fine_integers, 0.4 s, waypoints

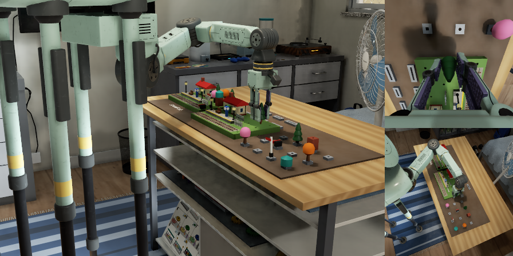R 530 -260 82, 0 -1 -100, -95 32 0, 30. Base. Camera -673 -1133 478, 68 67 -29, 70 -71 0
52975,-25959,8179,18337,-25434,31,2997,0,0,0

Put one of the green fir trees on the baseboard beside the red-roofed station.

60227,-17597,8302,18490,-25413,-46,2106,-1,14,-1
